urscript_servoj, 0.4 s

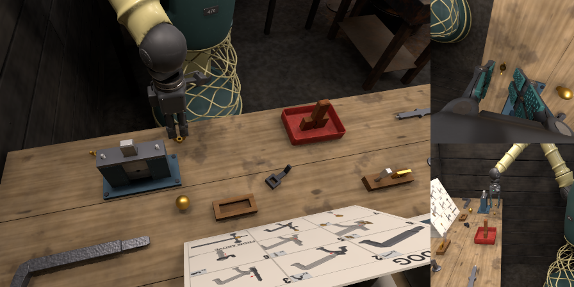R joints 158 22 6 116 -31 -47 -57, 644 -307 77, 0 0 -100, 97 -24 0, 40. Torso joints 431. Base. Camera 1058 -406 629, -48 25 -84, 43 90 1
servoj([2.7533, 0.3840, 0.0968, 2.0195, -0.5476, -0.8232, -0.9953])
rq_move(164)
set_torso([0.431])
set_base([0.000, 0.000, 0.0000])

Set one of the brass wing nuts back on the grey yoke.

servoj([2.7453, 0.3845, 0.0950, 2.0216, -0.5518, -0.8113, -0.9942])
set_base([0.000, 0.000, 0.0001])
